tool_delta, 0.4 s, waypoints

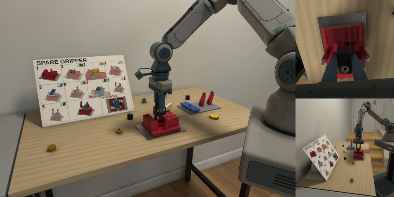R 49 317 752, 0 100 0, -42 0 91, 24. Base. Camera 415, 0 34 94, 100 -1 0

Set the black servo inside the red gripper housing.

R503500511500500499476 B500500500
